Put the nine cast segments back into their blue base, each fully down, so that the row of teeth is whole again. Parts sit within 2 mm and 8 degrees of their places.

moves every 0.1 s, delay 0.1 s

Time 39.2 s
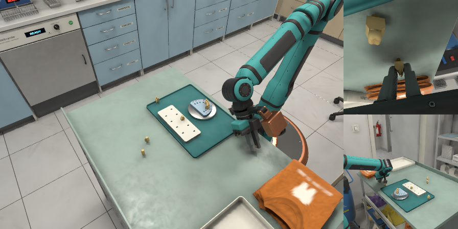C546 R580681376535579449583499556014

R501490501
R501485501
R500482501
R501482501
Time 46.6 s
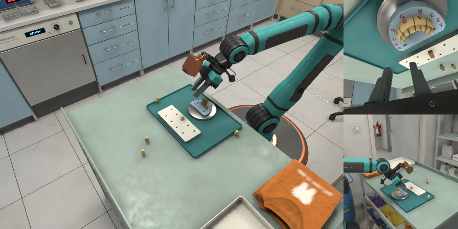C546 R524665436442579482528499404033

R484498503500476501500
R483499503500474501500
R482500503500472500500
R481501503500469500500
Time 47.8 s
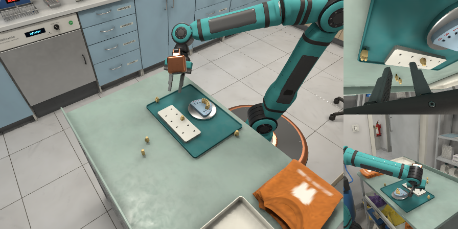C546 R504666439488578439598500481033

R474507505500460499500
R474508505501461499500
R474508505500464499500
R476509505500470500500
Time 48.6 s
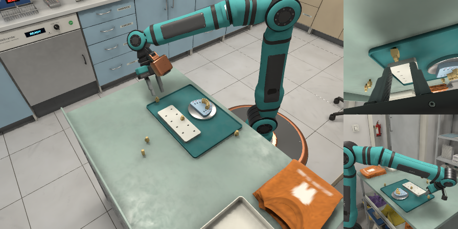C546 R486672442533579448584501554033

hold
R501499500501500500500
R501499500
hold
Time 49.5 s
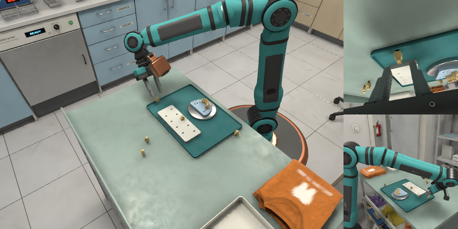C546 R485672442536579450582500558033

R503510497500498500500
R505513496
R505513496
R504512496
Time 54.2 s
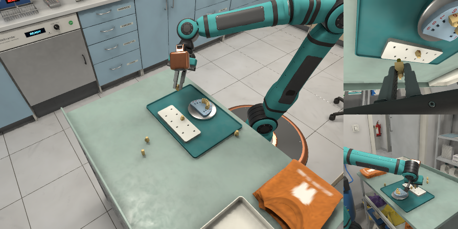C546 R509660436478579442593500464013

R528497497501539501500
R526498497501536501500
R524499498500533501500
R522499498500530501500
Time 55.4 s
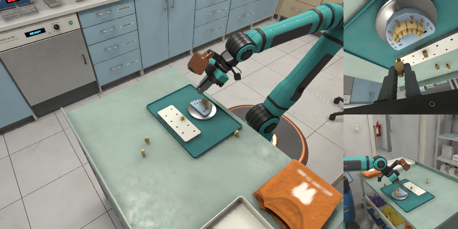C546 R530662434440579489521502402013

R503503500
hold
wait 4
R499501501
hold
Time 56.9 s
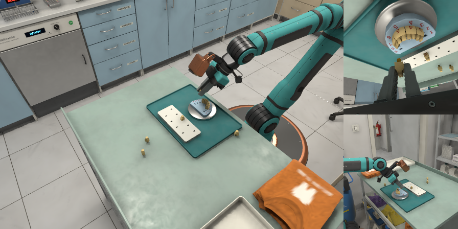C546 R530663434439579490519502402013

R500509500
R500511500
R500514501
R500517501
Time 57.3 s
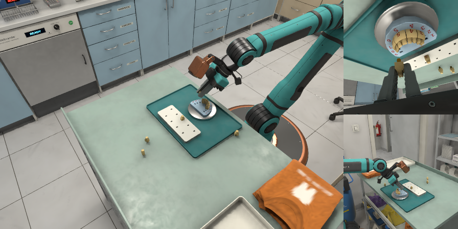C546 R530665434439579490519502402013

R500517501
R500515500
R500512500
R500510500
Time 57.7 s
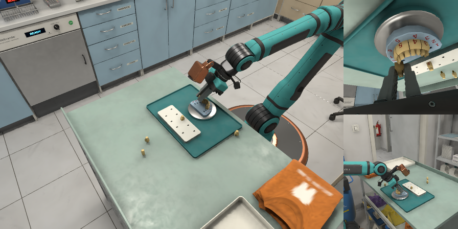C546 R530672434439579490519502402013

R500509500
R500507500
R500505500
hold
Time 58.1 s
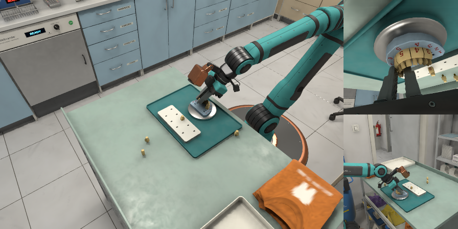C546 R530675434439579490519502402013

hold
hold
R500501500500500500514
R500501500500500500505
hold
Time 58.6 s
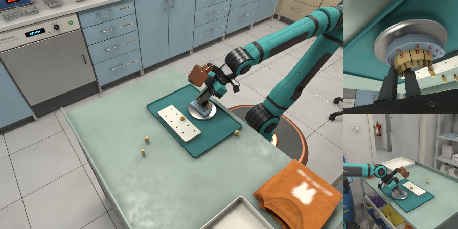C546 R530675434439579490519502402013

hold
R500497501
R500490501
R502481498500498500500
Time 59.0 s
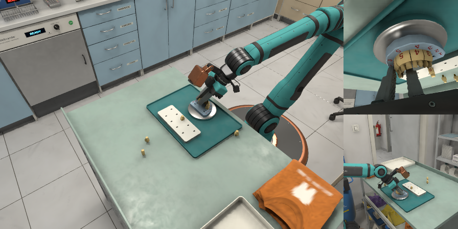C546 R530675434439579490519502402018

R506473494500495500500
R512474486500488500514
R519480478500479500500
R524488472500471500500
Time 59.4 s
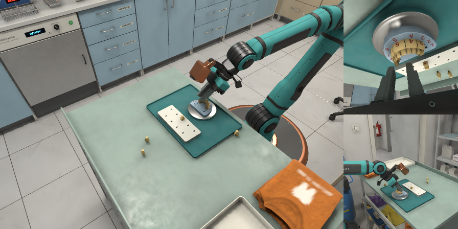C546 R533667431440579485526502404032

R527494470499466500500
R528499469499463499500
R529501468499462499500
R530503467499461499500
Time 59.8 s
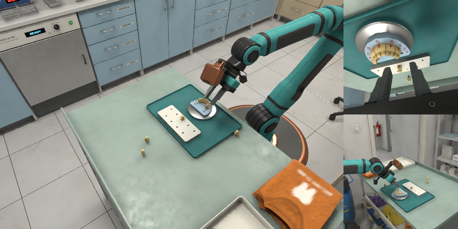C546 R540665422448579467556502417032

R530504466499460499500
R531506466499460499500
R531508465499460499500
R532510465499461499500
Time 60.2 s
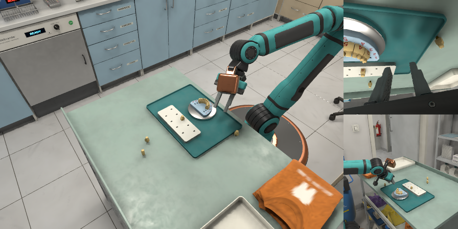C546 R551666411469579448587502451032

R532513465499463498500
R530514468499469498500
R524515474499477498500
R517511482499486499500
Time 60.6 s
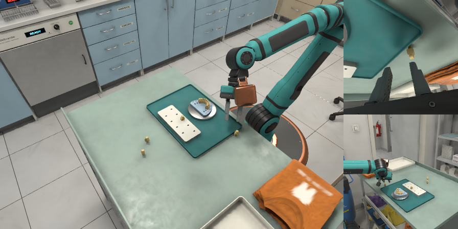C546 R561670399494579439600501491032

R509507491
hold
R501500500
hold
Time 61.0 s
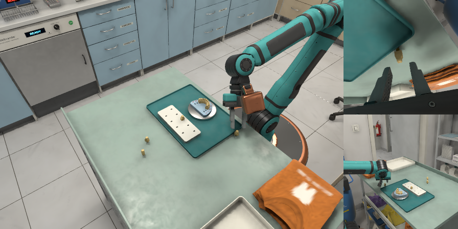C546 R566674395502579439600500504032

hold
R500504499
R500508497499500500500
R500512496
R500513496
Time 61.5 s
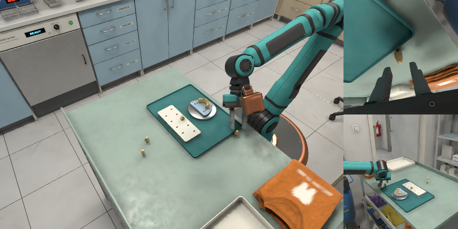C546 R566675394502579438600500504032

R500513496
R500511496
R501508497
R501505498
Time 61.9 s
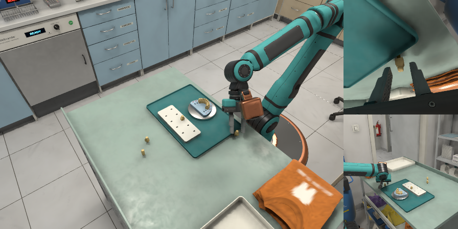C546 R565680393502578438600500504032

hold
hold
hold
R500499501500500500467
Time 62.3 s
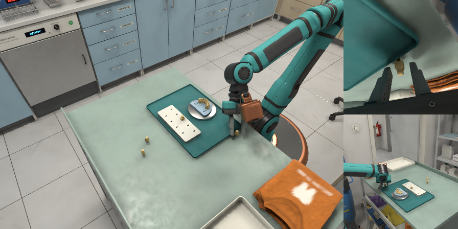C546 R566681392502578438600500504032

hold
hold
R500500500
R500498500
R500495500
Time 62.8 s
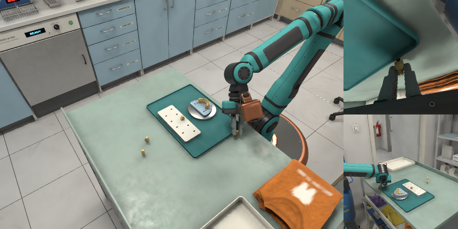C546 R566681392502578438600500504013

R501490500
R501485500
R501483501
R500482501
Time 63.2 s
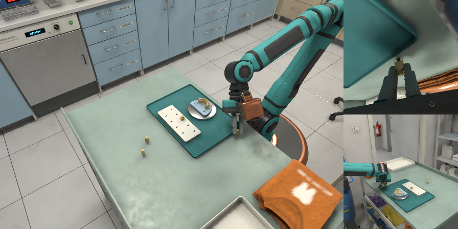C546 R566678392502578438600500504013

R500486501
R500491500
hold
hold
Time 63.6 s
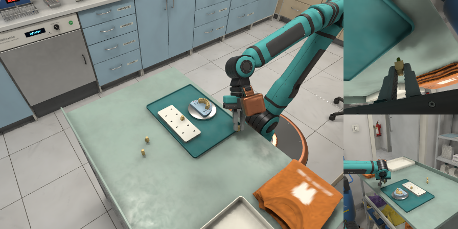C546 R566673392502578438600500504013

hold
R497489504500501500500
R492479509500505500500
R478470522500514500500
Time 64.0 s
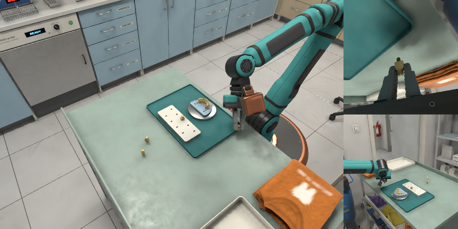C546 R565671393501578438600500502013

R465470534500525499500
R454476545500534499500
R449485550500539500500
R449494551501539500500
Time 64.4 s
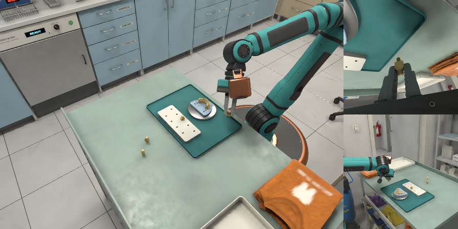C546 R554663404486578439597498475013

R452501548501537501500
R463508538501528501500
R474512526501519501500
R487510514
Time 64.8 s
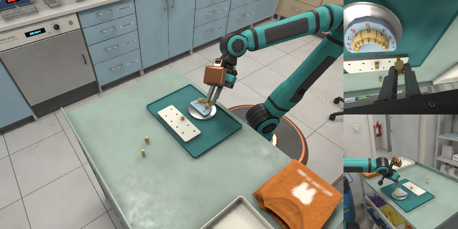C546 R538664419463578450579498438013

R494506506
hold
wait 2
R500502500
R500505500
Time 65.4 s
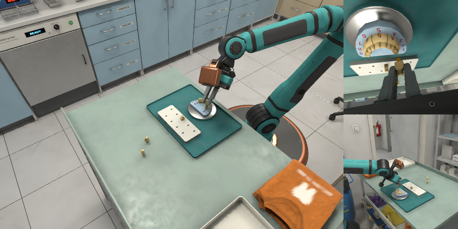C546 R536665421461579452577499436013

R500510501
R500512501
R500513501
R500513500
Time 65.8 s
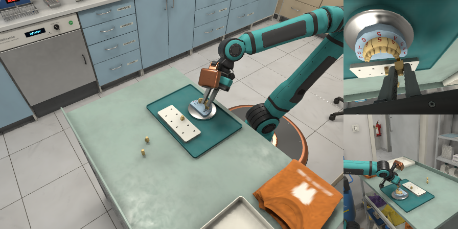C546 R536669421461579452577499436013

R500512500
R500510501
R500508501
R501507501
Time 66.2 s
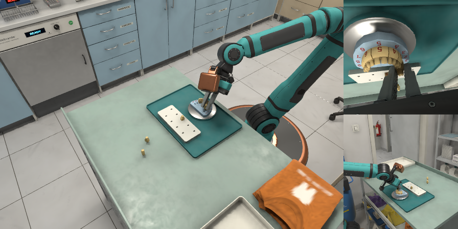C546 R536672421461579452577499436013

hold
hold
R500501501
hold
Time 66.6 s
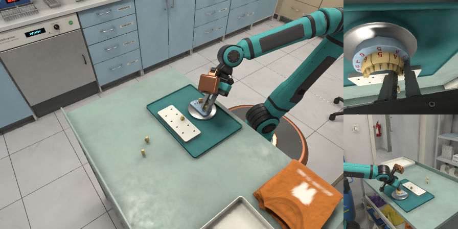C546 R536674421461578452577499436013

hold
R500501501500501499514
R500501501500501499504
R500499500
R500491500
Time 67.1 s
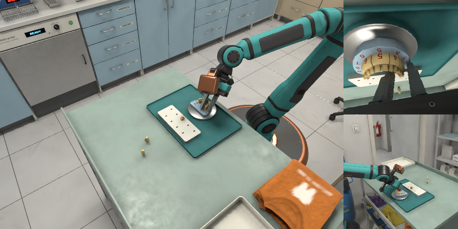C546 R536675421461579452576498435017

R499483500501500500500
R493476497503499499500
R484474491506499496515
R470479483511498491500
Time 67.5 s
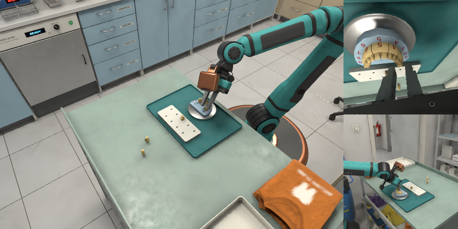C546 R534668420462580454577499436017

R458486476517498485500
R451494473521498482500
R449499471523498481500
R450502472524498481500
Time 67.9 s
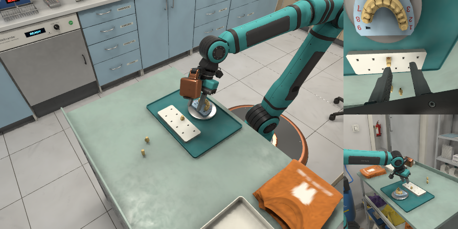C546 R521665412477592470578499437032

R451504472524498481500
R451505472524498481500
R451506472523498482500
R450508472523498482500
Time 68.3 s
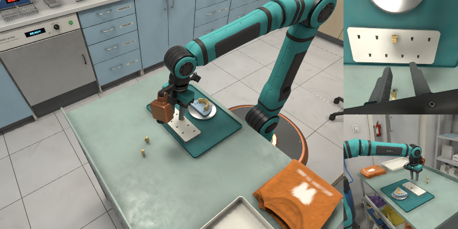C546 R504666402499600497579499439032

R450510471523498483500
R449513471522498484500
R452514472520498486500
R461514477514499489500
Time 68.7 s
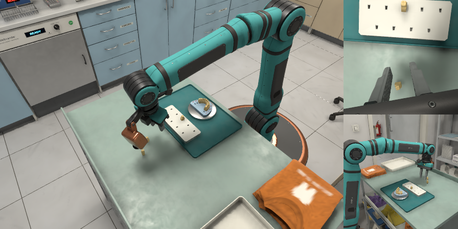C546 R485671391520594527581500441032

R473511484509499493500
R487506492
hold
hold
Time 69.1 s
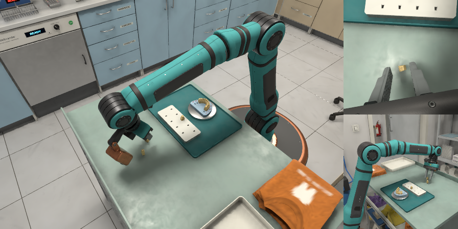C546 R478674387525590534581500441032

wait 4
R502498500
hold
hold
hold
R502503501500499500500
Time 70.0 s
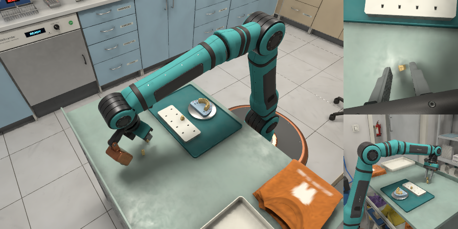C546 R478674387525591534581500442032

R503507502
R504511503501498500500
R504512503
R504512503
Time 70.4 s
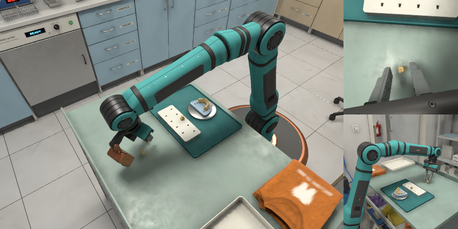C546 R479677388525590535582500443032

R503510503500499500500
R502507503
R502504502
R502502501
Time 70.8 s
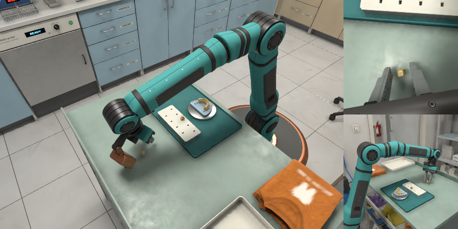C546 R479681388524590536583500444032

hold
hold
R501499500500500501468
hold
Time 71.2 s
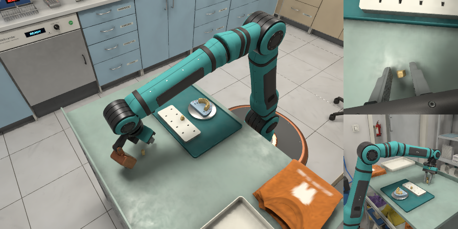C546 R479681388524590536583500444028

hold
R501498500
hold
R501495500
R501492500
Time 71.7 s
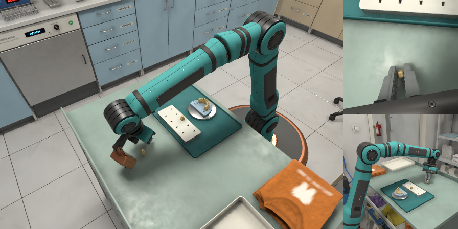C546 R479681388524590536583500444013

R501487500
R501483500
R501482501
R501483501
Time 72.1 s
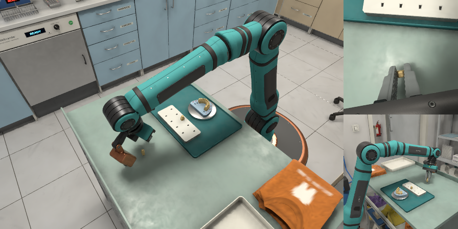C546 R479676388524590535583500444013

R501488500
R501493500
hold
hold
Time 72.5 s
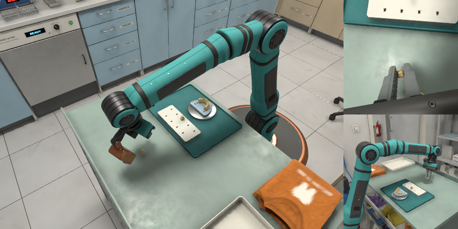C546 R479673388524590536583500444013

R505491502500504500500
R510484505500509500500
R516479508500519500500
R521480511500528500500
R524484512500535500500
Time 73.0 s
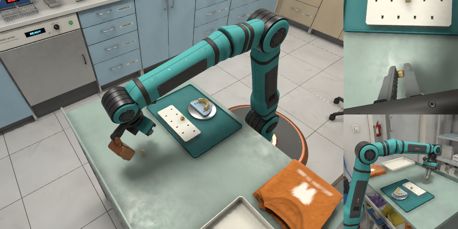C546 R482669390528590532574500433013

R525487513500538500500
R525490513500540500500
R524491512500540500500
R524492512500540500500
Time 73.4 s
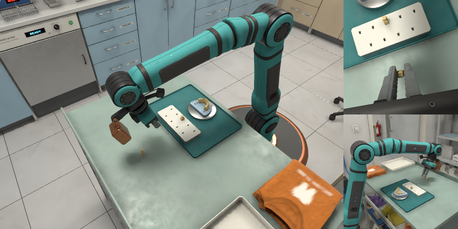C546 R490665395539590517538501408013

R523493511500540500500
R523494511500540500500
R523495511500540500500
R523495511500540500500
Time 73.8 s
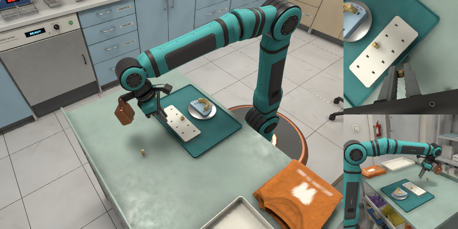C546 R498663398543590497492501400013

R523496511500540500500
R523496511500540501500
R522497512500540501500
R522497512500540501500
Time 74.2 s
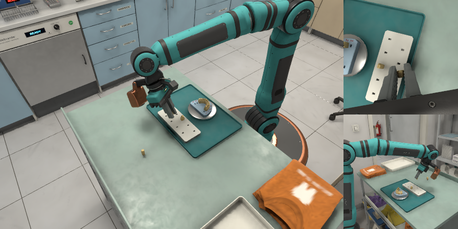C546 R505662402537590478447501415013

R522497512500540500500
R522497511500540500500
R522498511500540500500
R522498512500540500500
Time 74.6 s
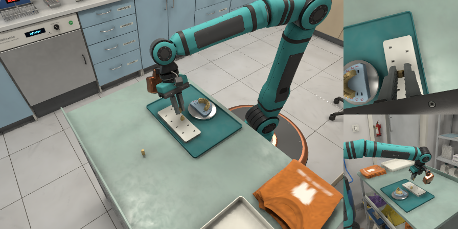C546 R512662406523590464414501449013

R522499512501540500500
R522499512501540500500
R522500512501540501500
R522500512500540501500
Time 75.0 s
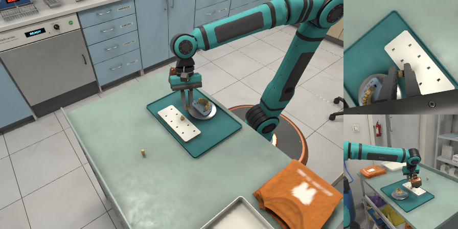C546 R518662410506591458401502488013

R523500513500540501500
R523500513500541500500
R523501513500540500500
R522502513500538500500
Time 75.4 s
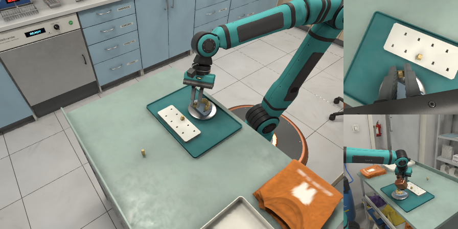C546 R527662414484591461409501541013

R520504513500534500500
R517506511500526500500
R513508508500517500500
R507506504500509500500
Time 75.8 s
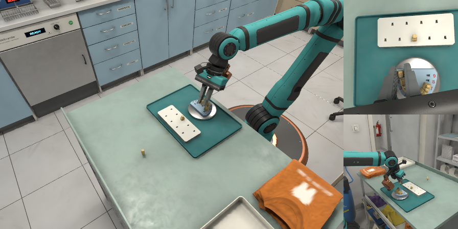C546 R533664418470591470430501572013

hold
R501501501
hold
hold
